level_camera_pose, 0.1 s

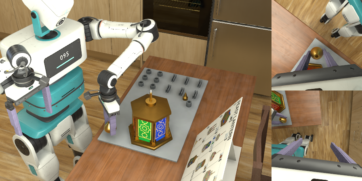R -360 830 917, 0 100 0, -57 0 -82, 128. L -119 1063 1125, -1 100 0, -40 0 91, 54. Base. Camera 1997, -1 61 79, 100 1 0
R410707479500600500443500418128 L470766531499600500460500591054 B500500500

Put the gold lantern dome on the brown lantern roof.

L470757531499600500460499591048
